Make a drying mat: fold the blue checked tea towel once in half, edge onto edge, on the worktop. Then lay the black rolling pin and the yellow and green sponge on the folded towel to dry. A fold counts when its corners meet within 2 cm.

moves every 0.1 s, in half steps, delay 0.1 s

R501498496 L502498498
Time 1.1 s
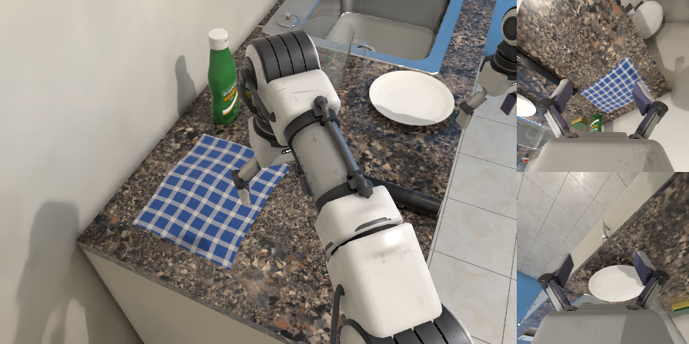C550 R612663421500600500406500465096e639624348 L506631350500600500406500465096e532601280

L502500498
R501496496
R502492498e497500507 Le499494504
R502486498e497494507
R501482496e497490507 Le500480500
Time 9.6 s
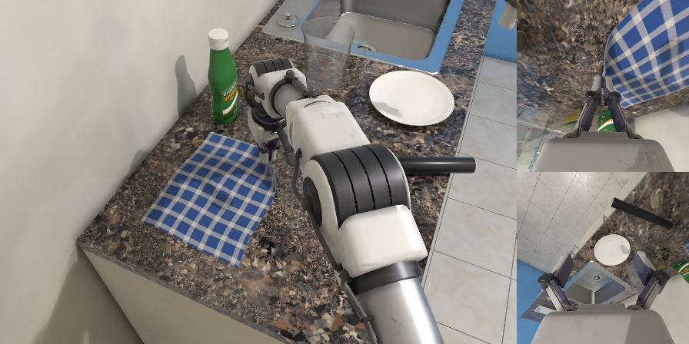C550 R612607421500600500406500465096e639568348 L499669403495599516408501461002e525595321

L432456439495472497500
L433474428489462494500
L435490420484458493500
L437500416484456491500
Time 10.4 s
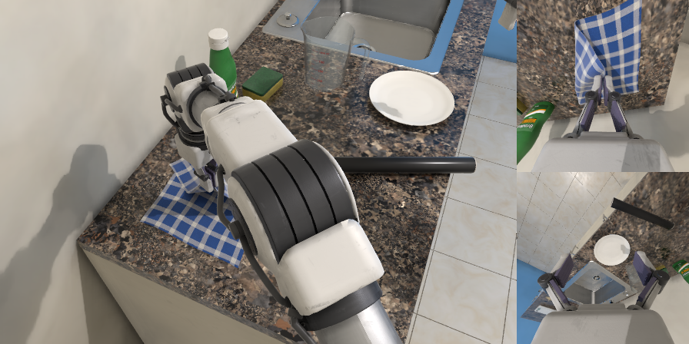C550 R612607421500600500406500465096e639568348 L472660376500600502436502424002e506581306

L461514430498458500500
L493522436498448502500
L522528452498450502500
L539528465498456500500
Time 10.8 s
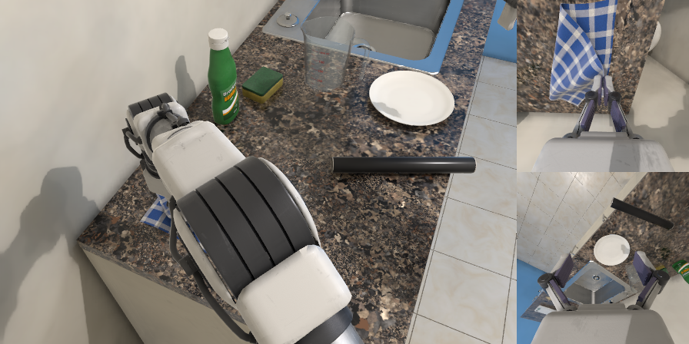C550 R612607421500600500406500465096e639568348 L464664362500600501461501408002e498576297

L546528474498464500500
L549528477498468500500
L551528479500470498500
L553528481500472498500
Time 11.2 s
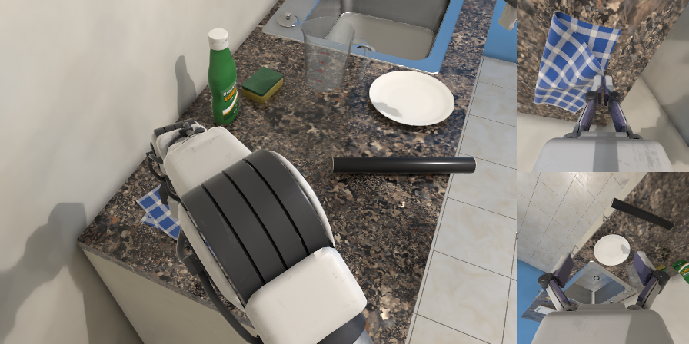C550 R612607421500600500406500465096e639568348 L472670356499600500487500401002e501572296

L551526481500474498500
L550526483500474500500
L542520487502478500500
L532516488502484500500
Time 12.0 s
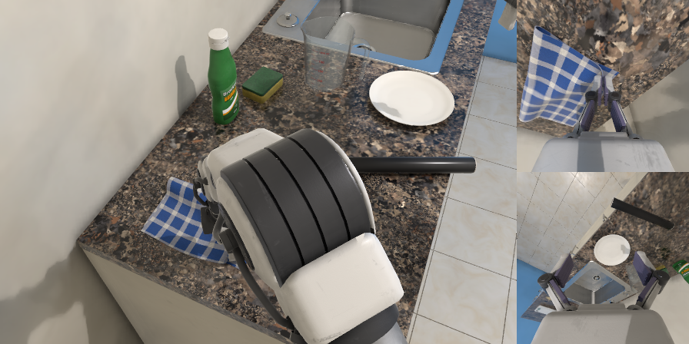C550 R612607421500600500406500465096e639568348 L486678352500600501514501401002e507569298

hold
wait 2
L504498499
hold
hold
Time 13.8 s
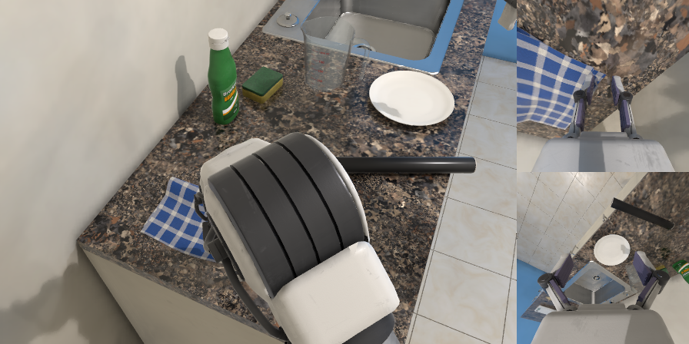C550 R612607421500600500406500465096e639568348 L487680345500600501513501401030e506567295

L503500473
L503504483
L502508489
L503508493
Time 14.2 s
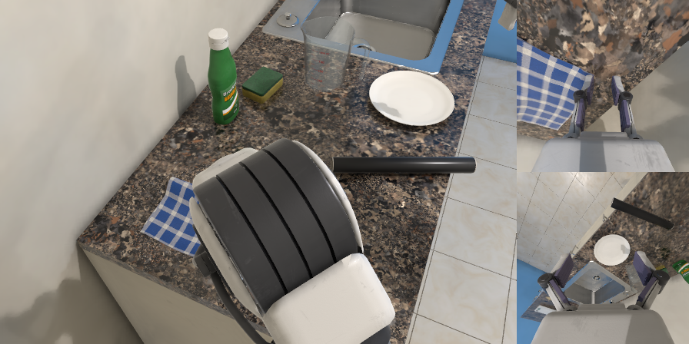C550 R612607421500600500406500465096e639568348 L488681341500600501513501401030e504565292

hold
L502504498
hold
hold
L502462498
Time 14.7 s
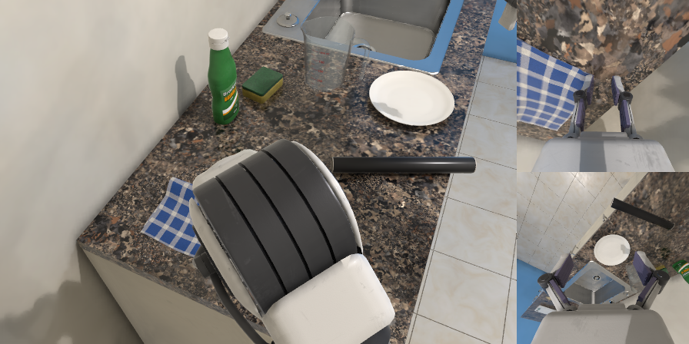C550 R612607421500600500406500465096e639568348 L488681340500600501513501401030e504566292

L502420500498502500500
L512402510498514500500
L524414522500530500500
L532442533500550500500
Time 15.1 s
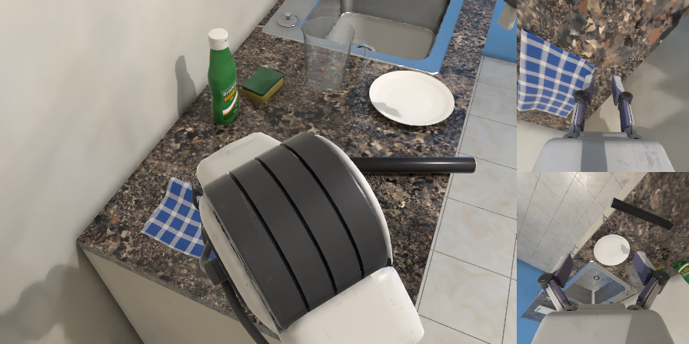C550 R612607421500600500406500465096e639568348 L489667342500600500507500400030e507559287

L533472539498564500500
L536492546498572500500
L539498550500574498500
L541498548502576498500
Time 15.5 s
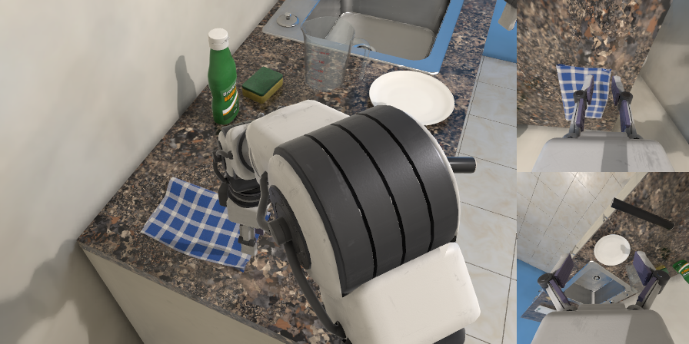C550 R612607421500600500406500465096e639568348 L496662350499600500464499407030e517557291

L540498546502576500500
L543498547502574500500
L543498549500574500500
L541500550500574500500
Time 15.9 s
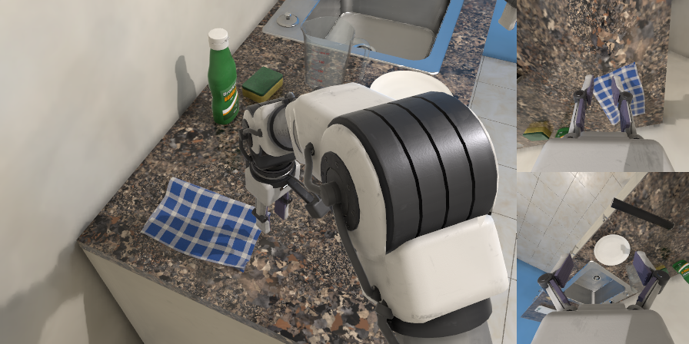C550 R612607421500600500406500465096e639568348 L504662360500600500422500437030e526560299

L541500550502574500500
L540498546502572498500
L538498546504574497500
L538498544505574495500
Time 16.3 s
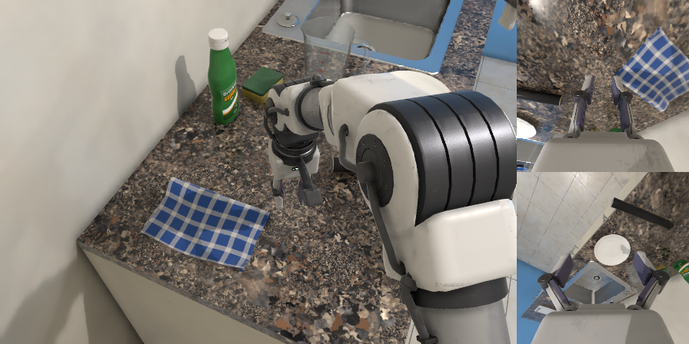C550 R612607421500600500406500465096e639568348 L512662371500600500401500485030e533565305

L538498544507572495500
L538500544507574493500
L538500544507574493500
L536500542509572494500
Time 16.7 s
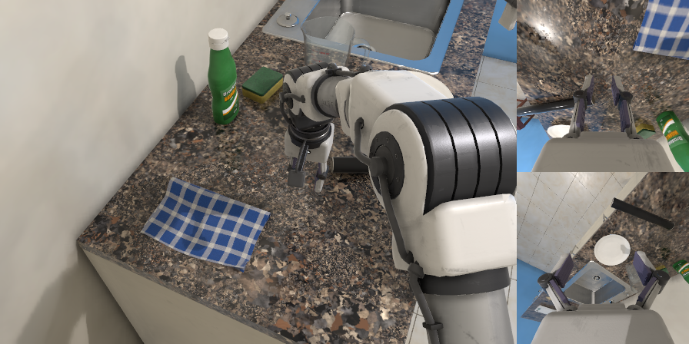C550 R612607421500600500406500465096e639568348 L520662380504600502407503537030e538570310

L536498544509572494500
L538498542509572492500
L538498542507572493500
L535500541507572493500
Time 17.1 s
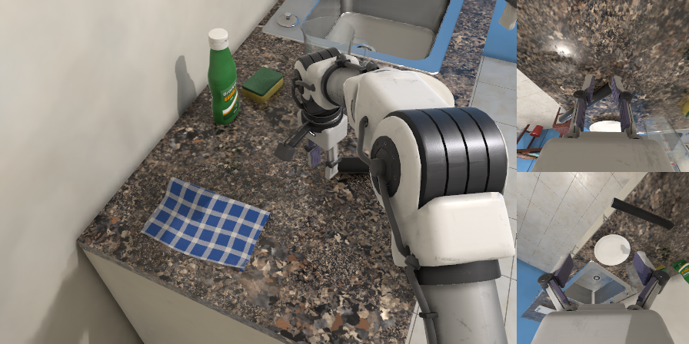C550 R613607421500600500406500465096e639568348 L528661390510599504437504578030e539577315

L533502539509572494500
L531506535509574494500
L530512531507568495500
L528528532505542495500
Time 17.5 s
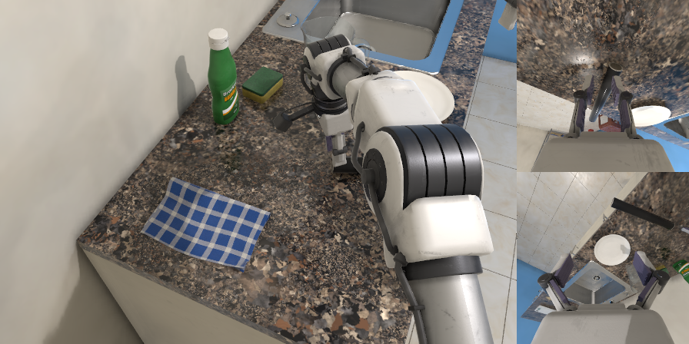C550 R613607421500600500406500465096e639568348 L535662398515599501484501599030e540587320

L528540530504516497500
L517532517
L507512505
hold
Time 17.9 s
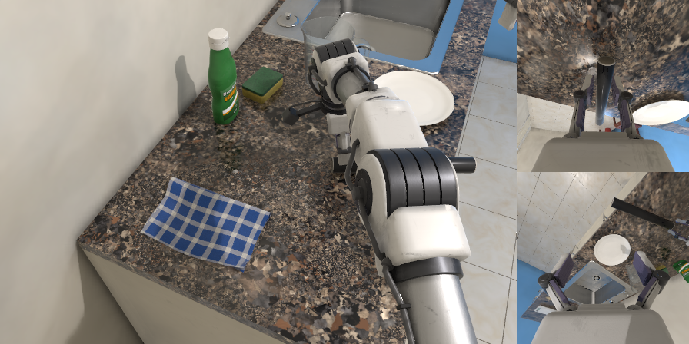C550 R612607421500600500406500465096e639568348 L539669404517599500497500600030e540601325

hold
hold
hold
hold
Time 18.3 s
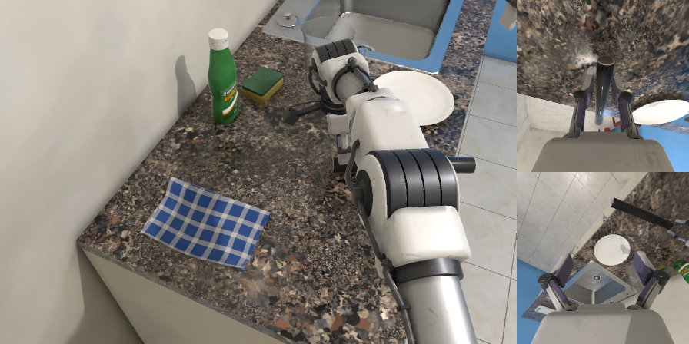C550 R613607421500600500406500465096e639568348 L539668404517599501497500600030e540601325

L499500494
L499500492
hold
hold
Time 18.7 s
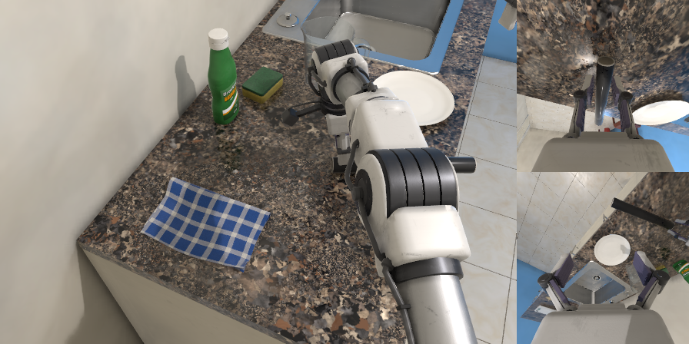C550 R613607421500600500406500465096e639568348 L539669404517599501497500600030e540601325

hold
L504510497500504500528
L508522499500508500500
L508540499
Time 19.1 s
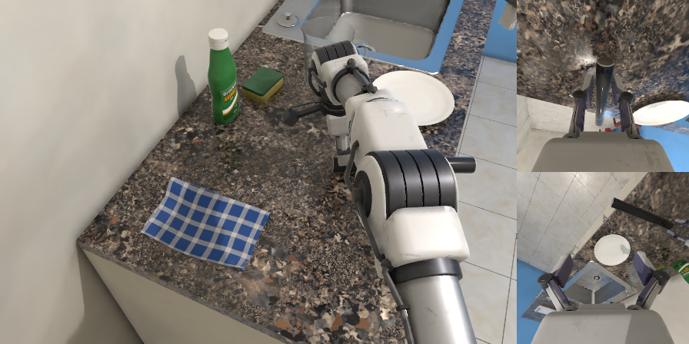C550 R613607421500600500406500465096e639568348 L539670404517599500499500600038e540602326

L506548497
L501548494
L501532494
L499514494
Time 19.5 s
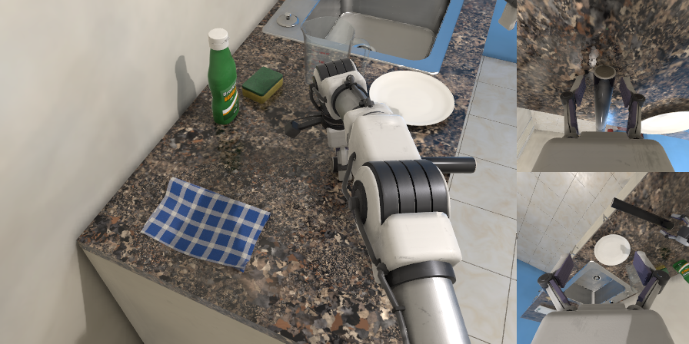C550 R613607421500600500406500465096e639568348 L540680405517599500500500600058e540608327

hold
L499500494500502500500
hold
hold
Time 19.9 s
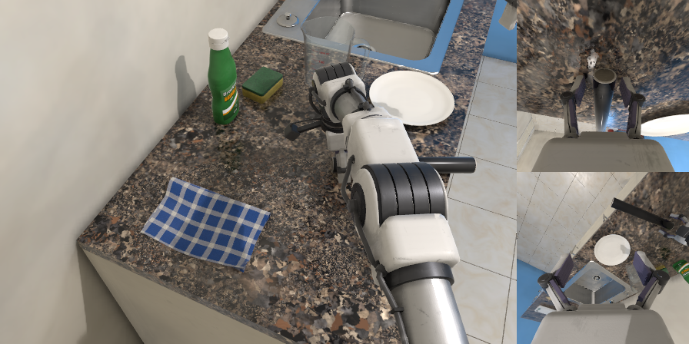C550 R613607421500600500406500465096e639568348 L540681405517599500501500600058e540609327

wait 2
L501496494
L501496492
L501496492
hold
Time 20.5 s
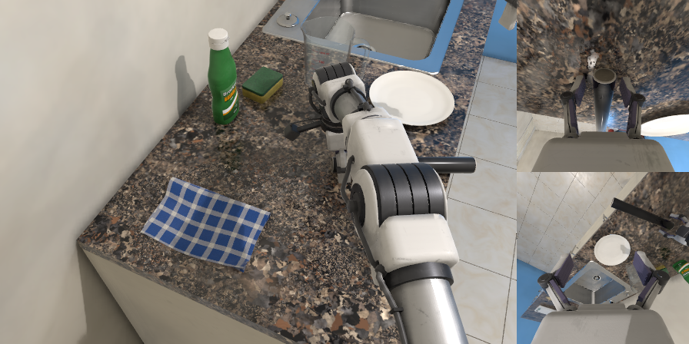C550 R613607421500600500406500465096e639568348 L540681405517599500501500600058e540609327

hold
L501498494
hold
L501498494500500500460
L501498494500500500460
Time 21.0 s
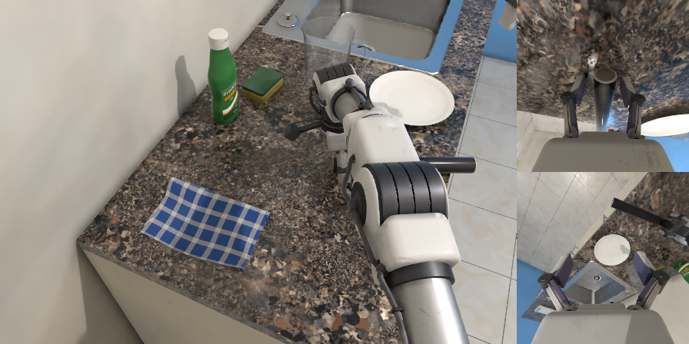C550 R613607421500600500406500465096e639568348 L540681404517599500501500600058e540609327

L501498494500500500460
L499498494500500500466
hold
hold
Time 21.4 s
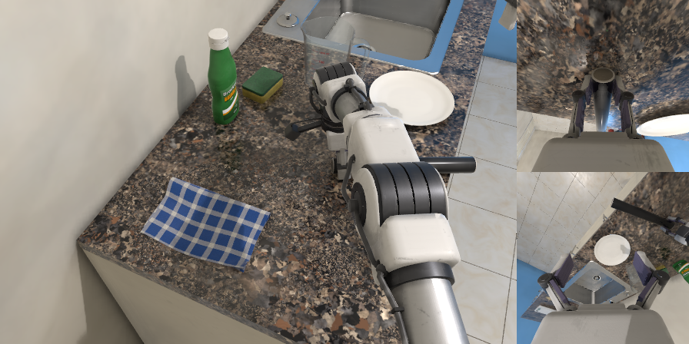C550 R613607421500600500406500465096e639568348 L540681404517599500501500600033e540609327

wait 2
L501476494
L498454490502496500500
L494434479502478500500
L488432464502458498500
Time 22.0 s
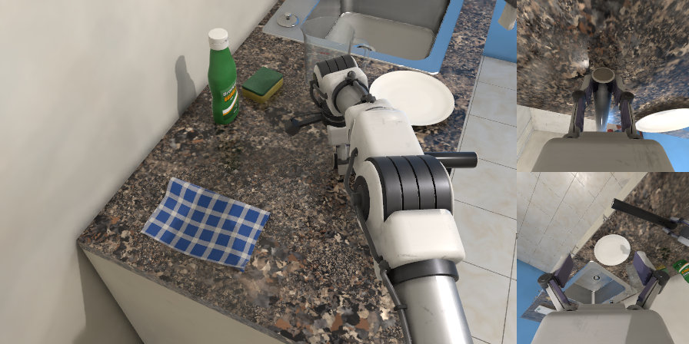C550 R612607421500600500406500465096e639568348 L540675404517599501498499600033e541606327

L484436454502442498500
L484446452500432498500
L486456454496430499500
L489462457493430497500
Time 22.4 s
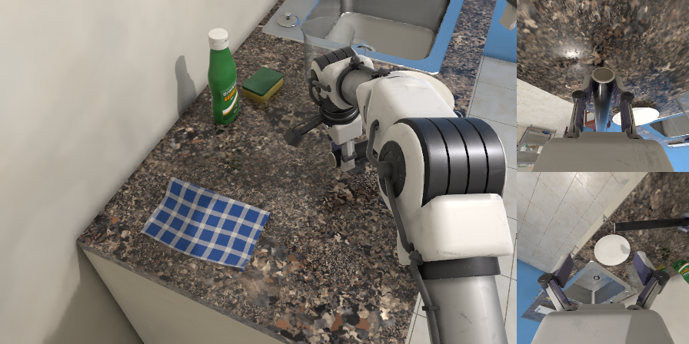C550 R613607421500600500406500465096e639568348 L537664396515598509457499590033e543583319

L491468459491432495500
L493472461488432490500
L496476464485436482500
L501482469482438477500
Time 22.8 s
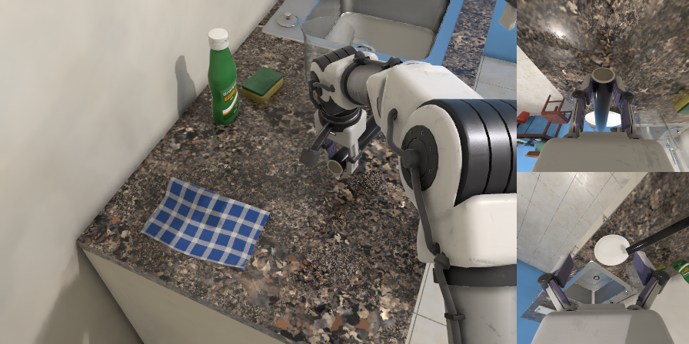C550 R613607421500600500406500465096e639568348 L535658388515598510419506559033e545572312

L504486475480440469500
L507488481481446461500
L510488486482450452500
L512488490485452448500
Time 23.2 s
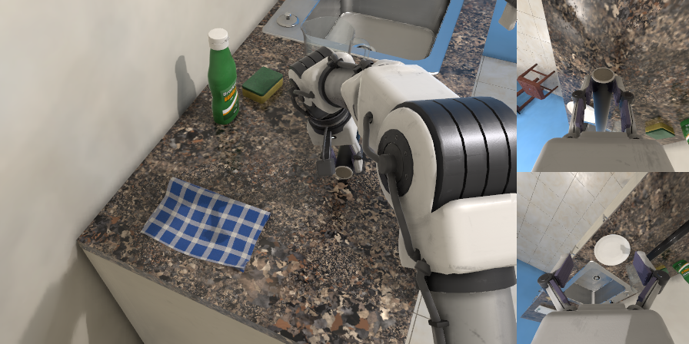C550 R613607421500600500406500465096e639568348 L536655384534594506407532519033e539570310

L513490494490454445500
L515490495494454442500
L516490499498456441500
L514490502502456441500
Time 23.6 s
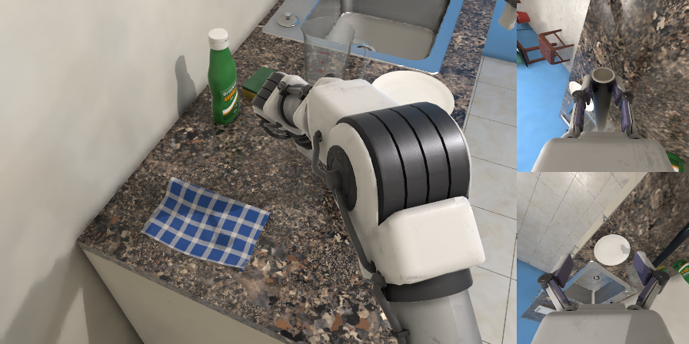C550 R612607421500600500406500465096e639568348 L539653383563576516425565487033e529572309

L515492505506456442500
L516492507511456445500
L516492509515454447500
L514492510517452448500
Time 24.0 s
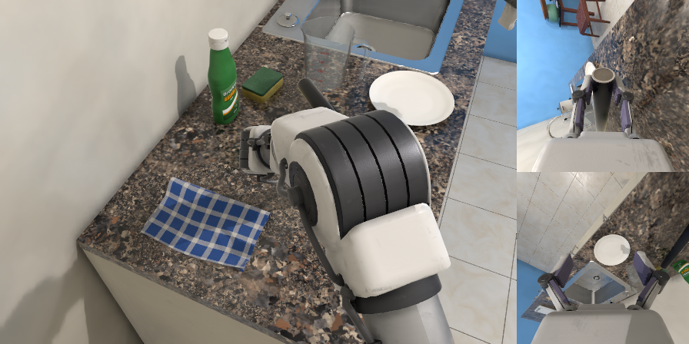C550 R612607421500600500406500465096e639568348 L543652385579546541463589473033e521573308

L512492512520450452500
L512494512521452456500
L510496510520458464500
L507496507516470475500
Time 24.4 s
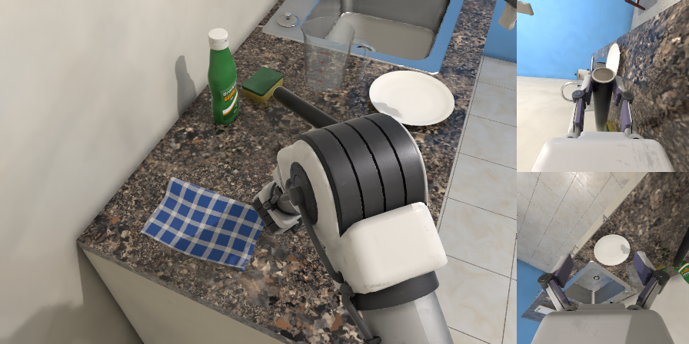C550 R612607421500600500406500465096e639568348 L545651388569513571503598479033e521575309

L505498503510484486500
L502498500505494495500
hold
hold
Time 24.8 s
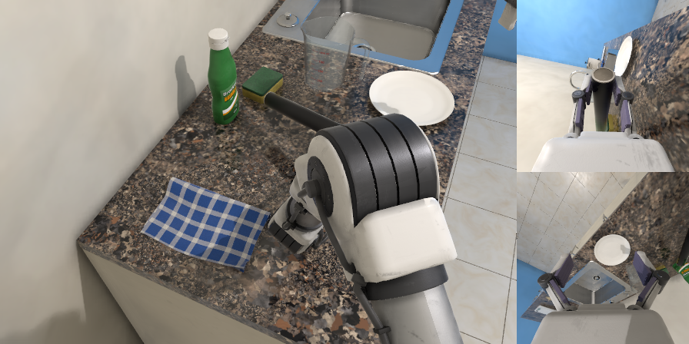C550 R612607421500600500406500465096e639568348 L545650389561503579514598486033e525578312

hold
hold
hold
L502498502
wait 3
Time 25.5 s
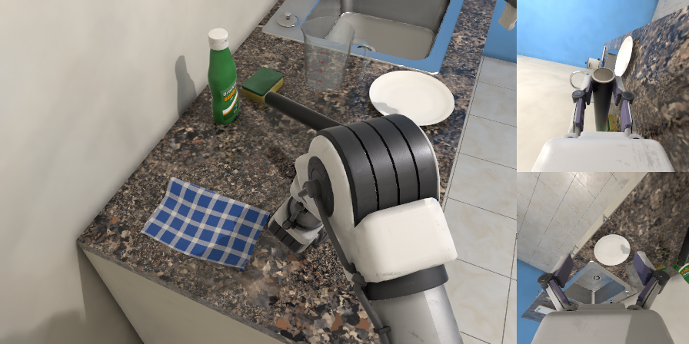C550 R612607421500600500406500465096e639568348 L546650389562503579513598486033e525578313

L496498521
L490498546
L485500564500498500500
L484500570
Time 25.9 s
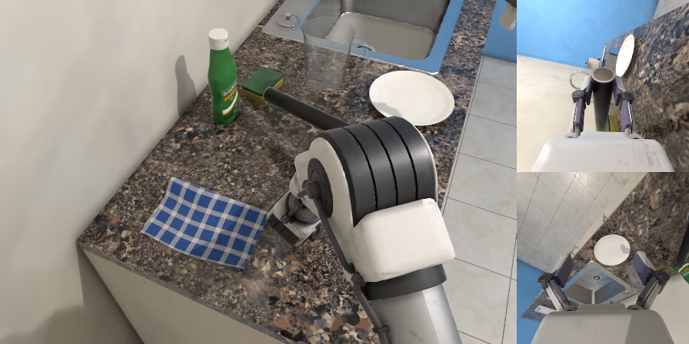C550 R613607421500600500406500465096e639568348 L545650394562503578513598486033e525580314

L484500572498498500500
L484498574498498500500
L482498572
L482498572500496498500
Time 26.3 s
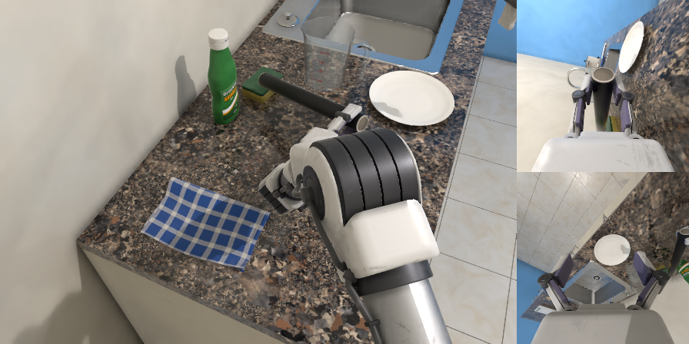C550 R612607421500600500406500465096e639568348 L541651409562504578514598484033e525588318

L482498574
L482500574
L482500572500496500500
L481500568500496498500
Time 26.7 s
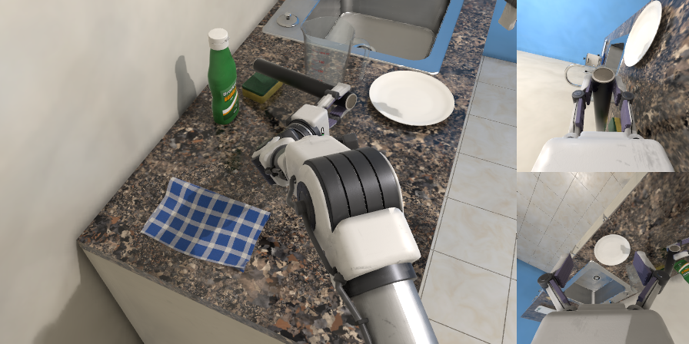C550 R612607421500600500406500465096e639568347 L538651425562504579515597483033e524600322

L487508555
L490518538500496500500
L495528517
L498532500
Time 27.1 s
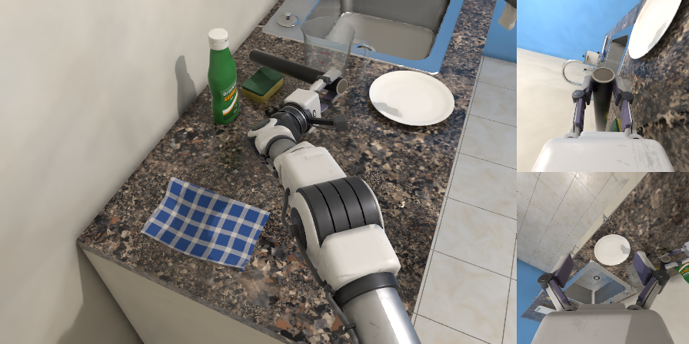C550 R612607421500600500406500465096e639567347 L535653437561505579516597482033e523616325

L504530485502500500500
L507520472500502500500
L512508453500506500500
L515500436498508498500
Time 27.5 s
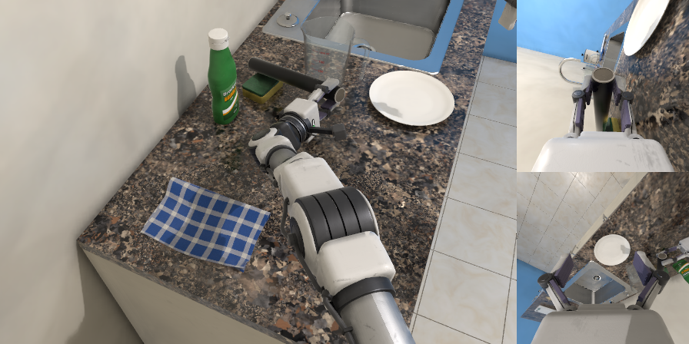C550 R612607421500600500406500465096e639567347 L535659436561504579516597483033e523619325

L517494422495508497500
L518494416495510497500
L516494416495512497500
L514496414496512499500
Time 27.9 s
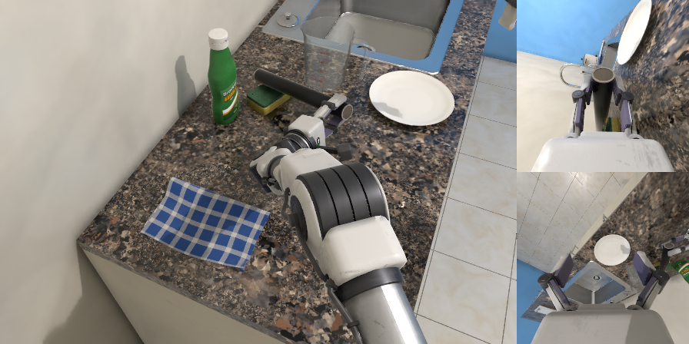C550 R613607421500600500406500465096e639568348 L538659422564504577516597482033e522604323

L510496415496512499500
L507496413495510497500
L505496414495510497500
L503496414495510497500
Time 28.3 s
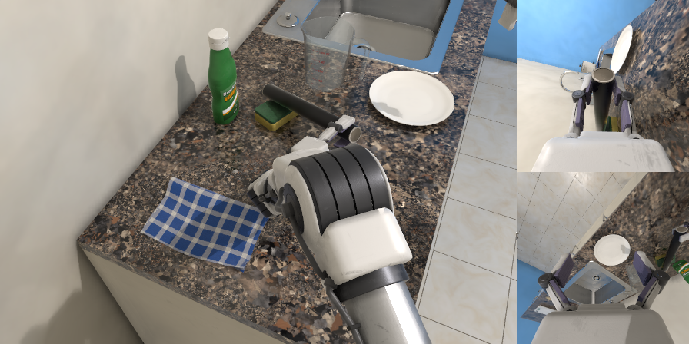C550 R612607421500600500406500465096e639568348 L540658405568505573515597480033e520594319

L501496415495510497500
L501496413495510497500
L499496413495510497500
L497496413496510499500
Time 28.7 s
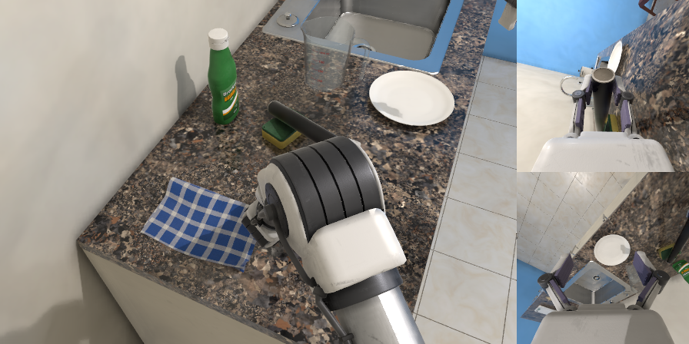C550 R612607421500600500406500465096e639568348 L540658388572505569515596478033e515586313

L495496416496510499500
L493496414495510497500
L492496416495510497500
L492498418496508499500
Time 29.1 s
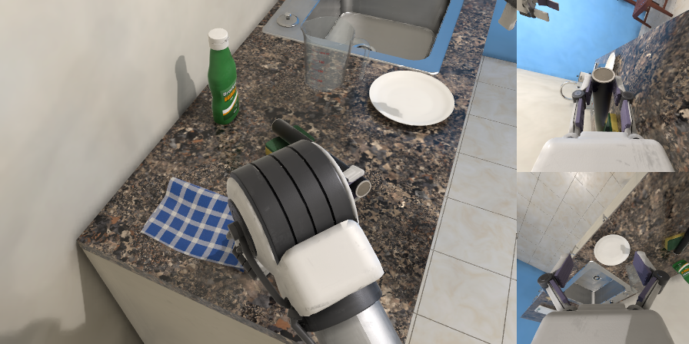C550 R612607421500600500406500465096e639568348 L539657371576505565515596476033e506581306

L494498430494506499500
L497498446496506499500
L499500470
L500500488
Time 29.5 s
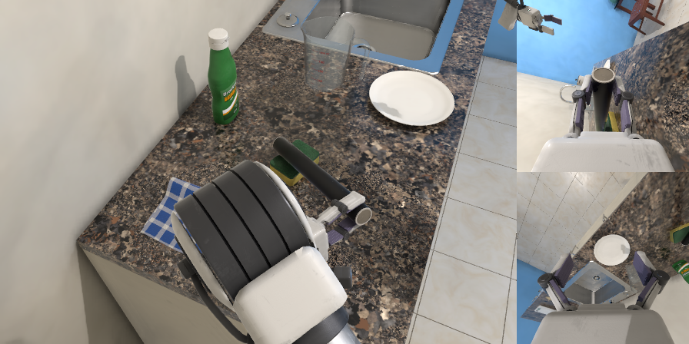C550 R612607421500600500406500465096e639568348 L537656357578505562514596475033e497579298

hold
hold
hold
hold
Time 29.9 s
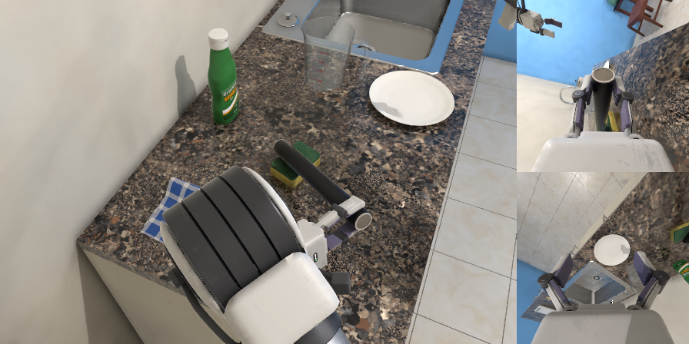C550 R612607421500600500406500465096e639568348 L537656356579505561514596474033e496579297

L502474498500498500500
L498454500501496506500
L483460505493494530500
L466482512485490553500
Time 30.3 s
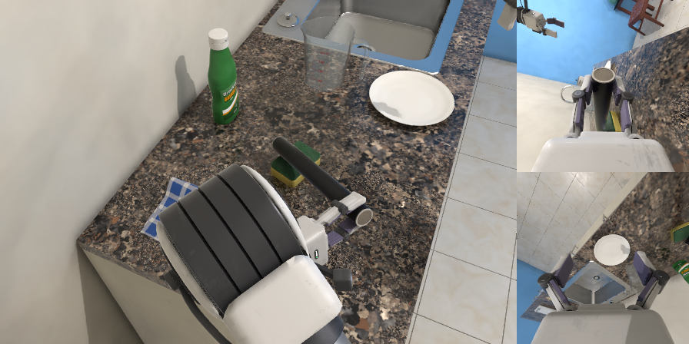C550 R612607421500600500406500465096e639568348 L537652356578506562513596474033e496575294

L452498516477488565500
L448506517471484568500
L446514517467482567500
L446520517462480563500
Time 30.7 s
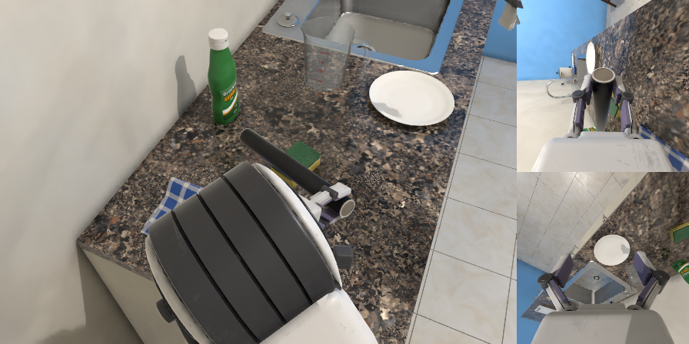C550 R612607421500600500406500465096e639568348 L528651359563544564479589460033e500560283

L446526516458480560500
L446530514455478559500
L447532513456478552500
L451536513457480546500
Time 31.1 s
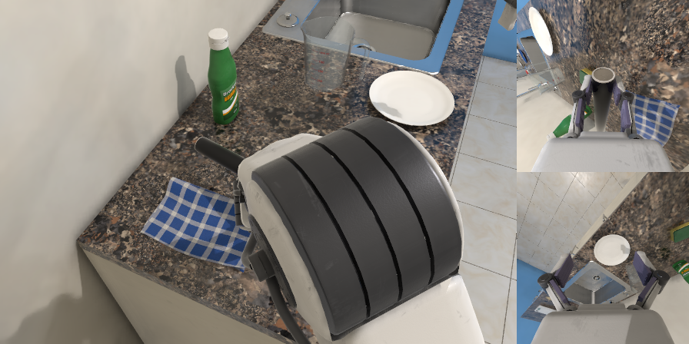C550 R612607421500600500406500465096e639568348 L517657362529581551455559433033e516553285

L449540513455478542500
L449542511451476543500
L458552505456480538500
L477564498469488530500
